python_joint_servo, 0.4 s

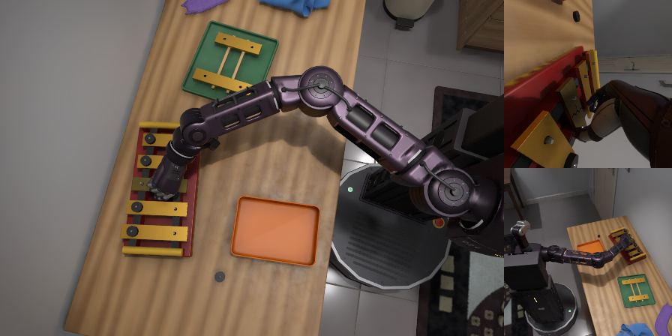R joints 78 115 -88 67 132 -39 -99, 246 -737 85, 21 -62 -76, 95 32 0, 30, tips 12 10 105, 12 69 106, 5 36 62, -8 34 55, -18 33 50. Torso joints 482. Base. Camera 315 -458 892, -23 -10 -97, -37 93 -1
arm.servo_j([1.361, 2.008, -1.542, 1.177, 2.309, -0.672, -1.732])
arm.gripper.move(0.030)
arm.move_thumb(0.012, 0.010, 0.105)
arm.move_index(0.012, 0.069, 0.106)
arm.move_middle(0.005, 0.036, 0.062)
arm.move_ring(-0.008, 0.034, 0.055)
arm.move_little(-0.018, 0.033, 0.050)
torso.move(0.482)
base.move(0.000, 0.000, 0.000)

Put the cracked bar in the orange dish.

arm.servo_j([1.404, 2.001, -1.611, 1.175, 2.327, -0.644, -1.764])
arm.move_middle(0.005, 0.037, 0.062)
arm.move_little(-0.017, 0.033, 0.050)
